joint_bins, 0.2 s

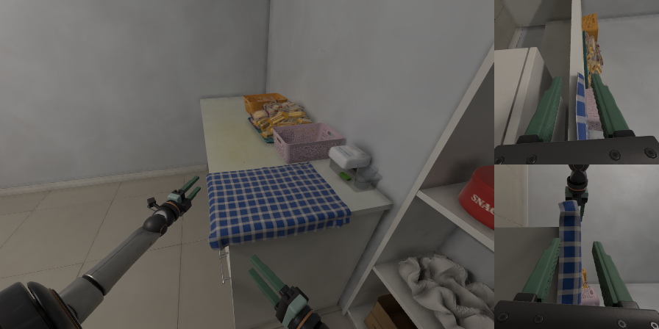R joints 57 14 -110 92 -86 -31 -121, 371 186 741, 31 95 2, 8 -5 100, 44. L joints -6 39 10 83 -143 -3 94, 540 544 743, 98 21 -4, 4 2 100, 40. Torso joints 197. Head 32 33. Camera 116 47 1237, 71 45 -54, 53 -85 0

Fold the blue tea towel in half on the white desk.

128 128 128 128 128 128 128 140 128 128 126 127 129 124 129 127 128 128 128
